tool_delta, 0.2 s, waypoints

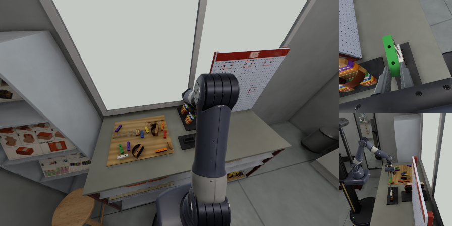R 226 553 560, 52 85 13, 20 2 -98, 19. Base. Head -12 43. Camera 843, 0 68 73, 100 0 0

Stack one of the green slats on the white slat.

R544504511499497498490 B500500500
